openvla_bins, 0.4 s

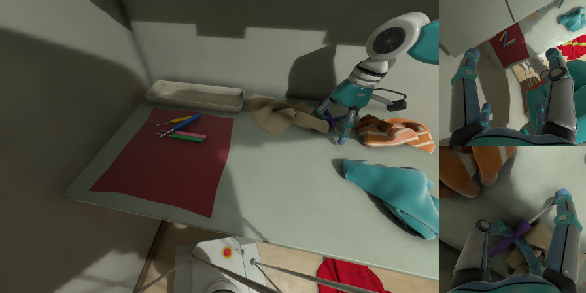R 338 -78 449, 0 62 79, -99 -9 7, 9, tips 0 -10 111, 83 0 118, 0 12 111, -84 0 118. L -80 -369 -54, 0 62 79, 99 -11 9, 126, tips 0 73 123, 73 0 123, 0 -73 123, -73 0 123. Base. Head -8 52. Camera 1091, 0 -61 -79

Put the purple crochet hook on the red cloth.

128 124 123 128 128 128 0 128 127 128 130 128 127 128 129 129 127 128 127 128 128 128 128 128 128 255 128 128 128 128 128 128 128 128 128 128 128 128 128 128 128 128 128
